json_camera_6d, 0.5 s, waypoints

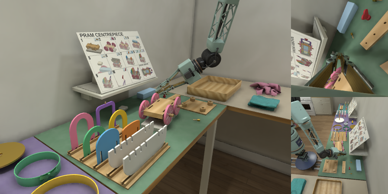R 84 -37 1157, -81 53 26, 58 79 22, 10. Base. Camera 462, 0 -94 -34
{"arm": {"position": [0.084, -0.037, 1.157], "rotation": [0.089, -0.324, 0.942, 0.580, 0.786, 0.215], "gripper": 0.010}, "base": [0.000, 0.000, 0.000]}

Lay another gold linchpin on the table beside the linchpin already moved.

{"arm": {"position": [0.119, -0.040, 1.125], "rotation": [0.482, 0.041, 0.875, 0.487, 0.818, -0.306], "gripper": 0.005}, "base": [0.000, 0.000, 0.000]}
